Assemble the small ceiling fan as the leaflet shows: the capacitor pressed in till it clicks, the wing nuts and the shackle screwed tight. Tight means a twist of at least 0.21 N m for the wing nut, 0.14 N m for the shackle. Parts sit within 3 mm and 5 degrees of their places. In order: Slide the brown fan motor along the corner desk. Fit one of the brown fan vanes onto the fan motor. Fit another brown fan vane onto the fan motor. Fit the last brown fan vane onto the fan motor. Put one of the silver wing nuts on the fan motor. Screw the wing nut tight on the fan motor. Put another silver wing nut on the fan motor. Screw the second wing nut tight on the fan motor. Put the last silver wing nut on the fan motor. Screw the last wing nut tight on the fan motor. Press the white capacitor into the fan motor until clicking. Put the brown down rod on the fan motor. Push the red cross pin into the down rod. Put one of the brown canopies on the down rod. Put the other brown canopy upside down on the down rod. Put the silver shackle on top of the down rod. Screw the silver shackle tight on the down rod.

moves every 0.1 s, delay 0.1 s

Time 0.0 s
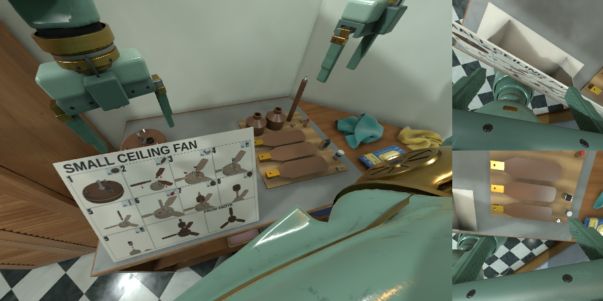C551 R564542344500600500584500554110e603485283 L456552301500600500584500554110e407495247 E467551

hold
R500497499 L500497499
R501490499e501490498 L500490499e504486495
R501481498e501481498 L501481499e508475493
R501474498501500500500e500475497 L502474498501500500500e509471492
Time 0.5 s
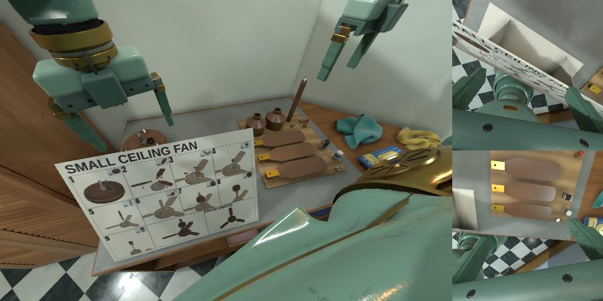C551 R563541345500600500584500554110e602484284 L455551302500600500584500554110e408493247 E467551

R501474498e500477499 L501473498e507474493
R500476500e501478500 L499475500e506476494
R499478501e499477500 L499479500e506478496
R499480500e498476500 L500481500e505480497
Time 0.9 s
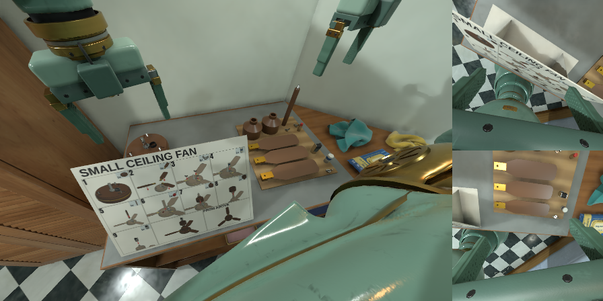C551 R561540348500600500584500554110e600484287 L453549305500600500584500554110e408491247 E467551

R500480499e499477500 L500480500e505481498
R500482500e500479501 L500483500e504482498
R500489501e501483503 L499490500e502486500
R499497501 L499496501500500500500
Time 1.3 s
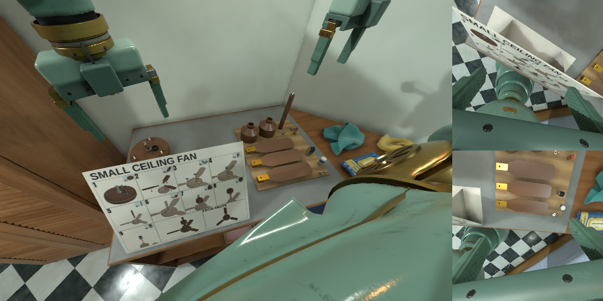C551 R559542351500600501584500554110e598483290 L451552307500600500584500554110e408493249 E467551

hold
hold
R500498500500500500500
hold
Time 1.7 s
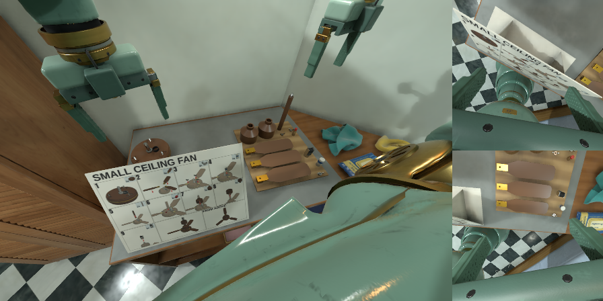C551 R559543351500600500584500554110e598483290 L451552308500600500584500554110e408493249 E467551

hold
B500501501
B501502503
B501502506
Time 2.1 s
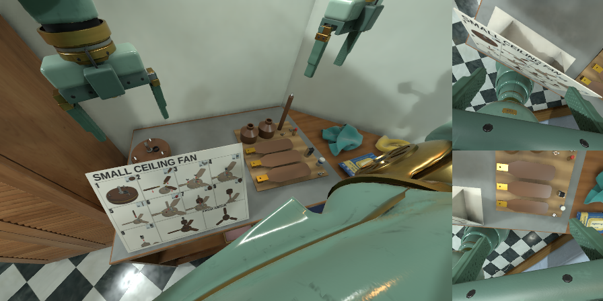C551 R559543351500600500584500554110e598483290 L451552308500600500584500554110e408493249 E467551

B502503507
B502504509
B503505510
L500500499 B503505512
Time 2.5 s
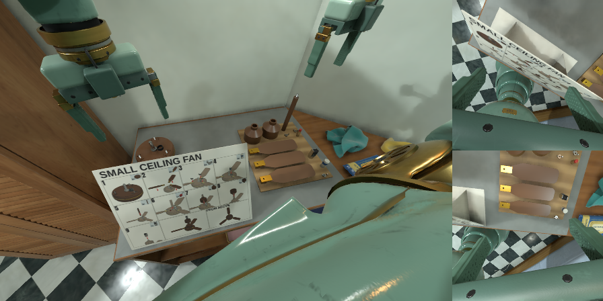C551 R559543351500600500584500554110e598483290 L451552308500600500584500554110e408493249 E467551

B503506513
B503507515
B504507516
B504508516
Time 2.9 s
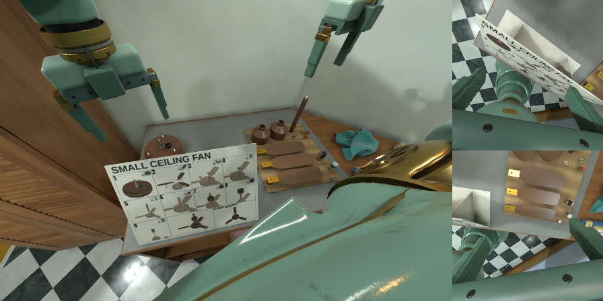C551 R559543351500600500584500554110e598483290 L451552308500600500584500554110e408493249 E467551

B504508516
B504508517
B504508518
B504508518
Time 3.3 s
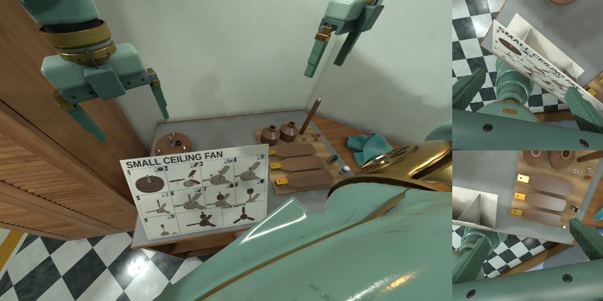C551 R559543351500600500584500554110e598483290 L451552308500600500584500554110e408493249 E467551

B504508518
B504508517
B504508516
B504507516
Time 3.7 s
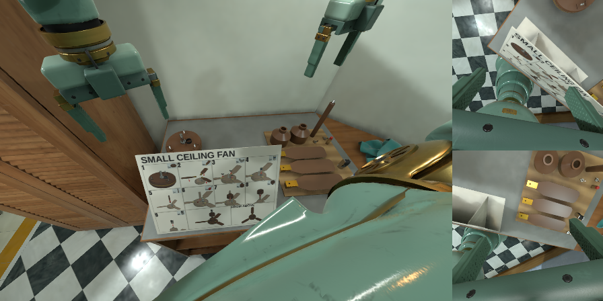C551 R559543351500600500584500554110e598483290 L451552308500600500584500554110e408493249 E467551

B504507515
B503507514
B503506512
B503505511
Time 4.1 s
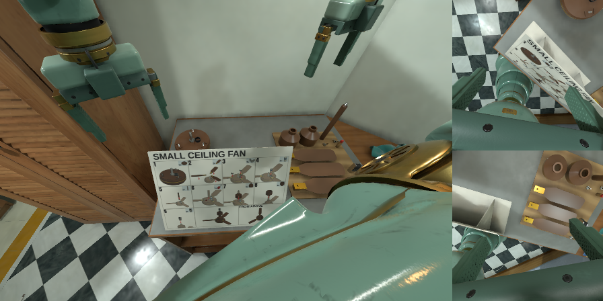C551 R559543351500600500584500554110e598483290 L451552308500600500584500554110e408493249 E467551

B502504510
B502503508
B502503506
B501502504
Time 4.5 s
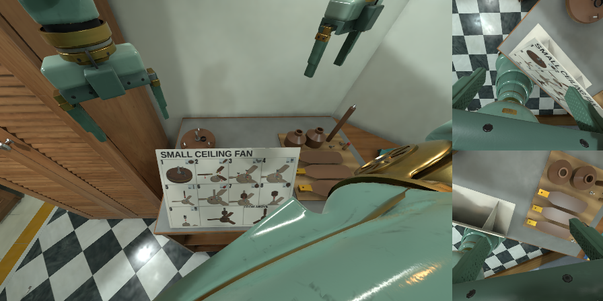C551 R559543351500600500584500554110e598483290 L451552308500600500584500554110e408493249 E467551

hold
hold
hold
hold
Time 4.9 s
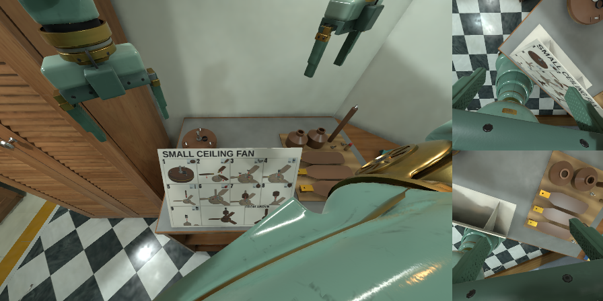C551 R559543351500600500584500554110e598483290 L451552308500600500584500554110e408493249 E467551

hold
hold
hold
hold
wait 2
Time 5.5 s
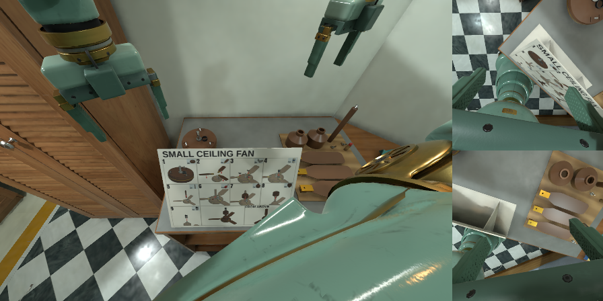C551 R559543351500600500584500554110e598483290 L451552308500600500584500554110e408493249 E467551

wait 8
E492502
E473507
E453512
E447514
E460511
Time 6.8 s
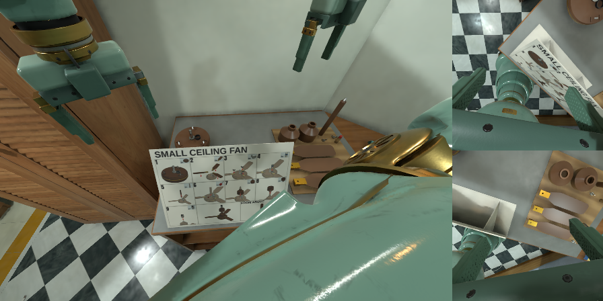C552 R544542358500600500577500564110e590483302 L442552302500600500577500564110e406492239 E460553

hold
hold
hold
hold
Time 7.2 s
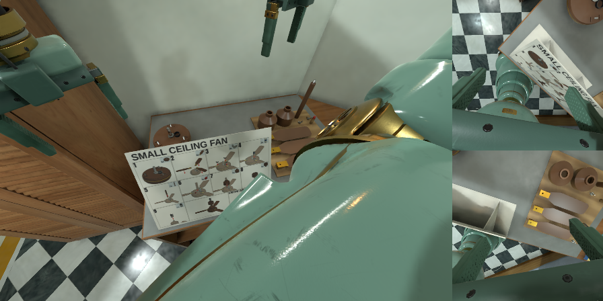C554 R530542363500600500570500572110e582482312 L435551296500600500570500572110e406492230 E454554

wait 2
B500501501
B502508511
B505520528
B507529541
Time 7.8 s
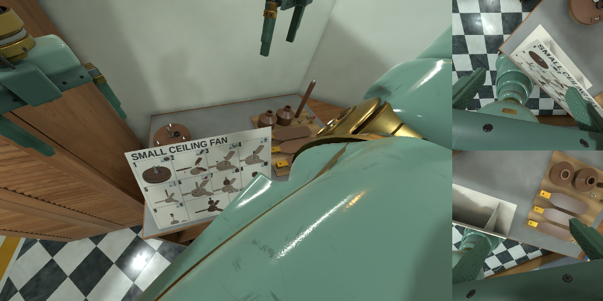C554 R530542363499600500570500572110e578482312 L435551296500600500570500572110e403492227 E454554

B507531543
B506524533
B503511515
hold
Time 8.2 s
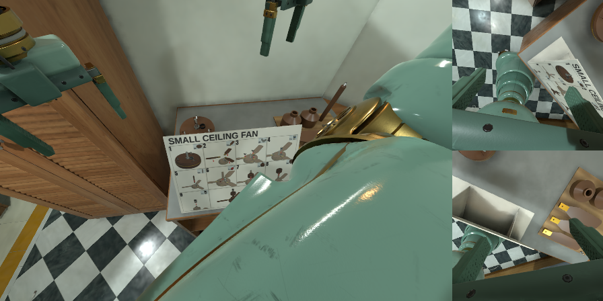C554 R531541363501600501570499572110e584482313 L435551296501600501570499572110e408492231 E454554

hold
hold
hold
hold
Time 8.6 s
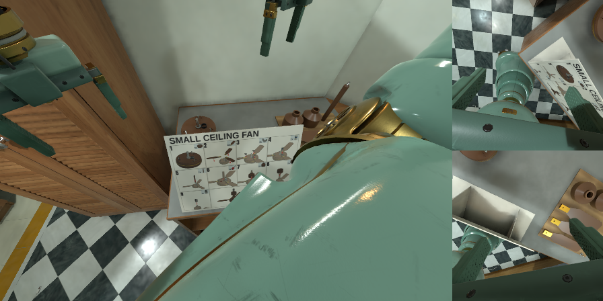C554 R530542363500600500570500572110e582482312 L435551296500600500570500572110e406492230 E454554

hold
hold
hold
hold
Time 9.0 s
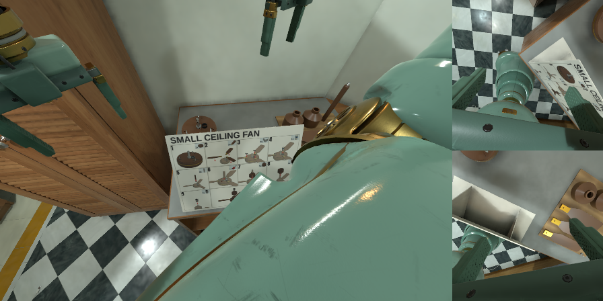C554 R530542363500600500570500572110e582482312 L435551296500600500570500572110e406492230 E454554

hold
R502501501
R506503504500502502500
R510506508499503504500e513514504
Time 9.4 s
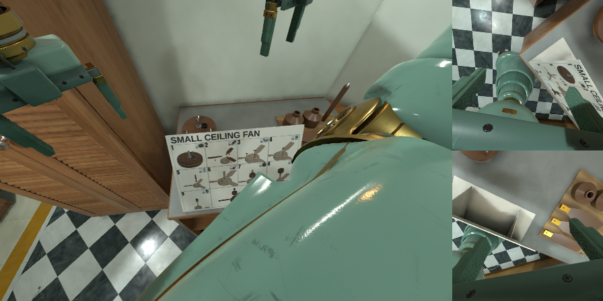C554 R531542363500600500570500572110e583483312 L435551296500600500570500572110e406492230 E454554

R514510512498504506500e518521507
R516516515498505508500e520528509
R517523517497505509500e522535511
R515530518496505509500e521542514
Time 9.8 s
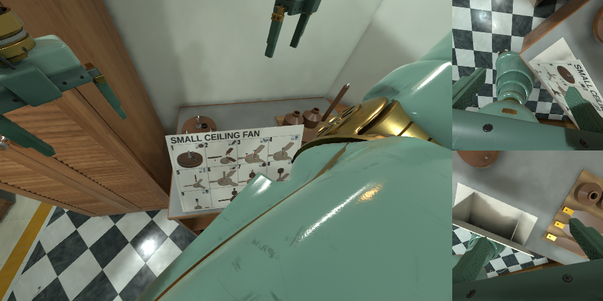C554 R537547369489599498574510567110e592495316 L435551296500600500570500572110e406492230 E454554

R510537518495504509500e517548518
R502545518494503509500e511553521
R492551516493501508500e503557525
R480555514493498507500e493559529
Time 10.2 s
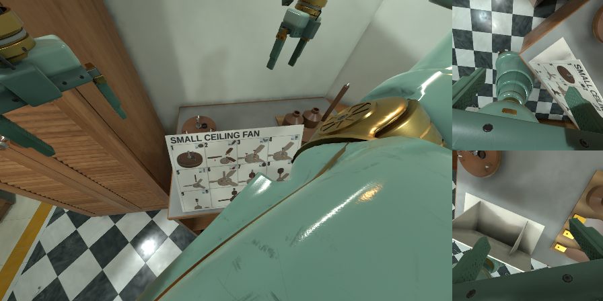C554 R539565377475596490575526561110e596517325 L435551296500600500570500572110e406492230 E454554

R466555511494495506500e483556531
R454552508495492503500
R444546505496489501500e461543533
R436539502499487499500e452534532
